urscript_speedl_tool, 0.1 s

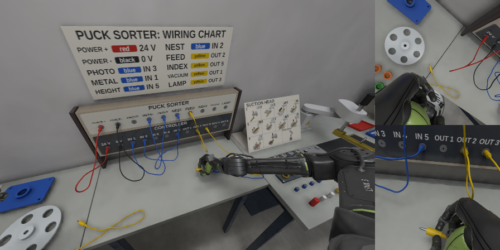R 59 566 397, -53 85 -6, -8 2 100, 0, tips 17 35 106, 19 56 108, 6 43 66, -9 41 58, -21 40 53. L -381 282 137, 85 49 21, 53 -82 -23, 14, tips 17 -26 106, 17 -68 108, 7 -44 74, -10 -40 66, -21 -39 59. Base. Head -17 36. Camera 608, 0 59 81, 100 0 0

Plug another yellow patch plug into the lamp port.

speedl(in_tool([0.025, 0.077, -0.240, -0.08, 0.04, 0.88]), a=5) # right
rq_move(255) # right
set_thumb([0.000, 0.000, 0.000]) # right
set_index([0.000, 0.000, 0.000]) # right
set_middle([0.000, 0.000, 0.000]) # right
set_ring([-0.005, 0.008, -0.009]) # right
set_little([-0.003, 0.008, -0.014]) # right
speedl(in_tool([0.000, 0.000, 0.000, 0.00, 0.00, 0.00]), a=5) # left
rq_move(217) # left
set_thumb([0.000, 0.000, 0.000]) # left
set_index([0.000, 0.000, 0.000]) # left
set_middle([0.000, 0.000, 0.000]) # left
set_ring([0.000, 0.000, 0.000]) # left
set_little([0.000, 0.000, 0.000]) # left
set_base([0.000, 0.000, 0.00])
set_head([0.00, 0.00])
